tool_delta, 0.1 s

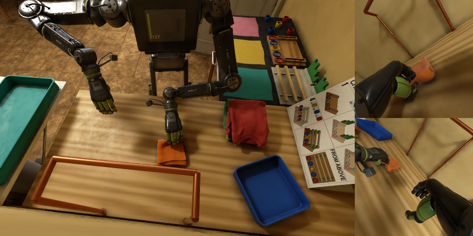R -292 659 467, 11 99 -5, 33 -9 -94, 50, tips 15 14 124, 21 79 125, 4 80 125, -13 80 121, -27 82 110. L -30 792 349, 5 88 -47, -10 48 87, 4, tips 17 -44 121, 21 -64 125, 4 -62 125, -13 -59 122, -28 -59 110. Base. Camera 812, 0 86 52, 100 0 0

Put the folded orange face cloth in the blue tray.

R500500500t500500500i500500500m500500500r500500500l500500500 L499499500500500500496t501481491i499518494m500509497r500502500l500501500 B500500500
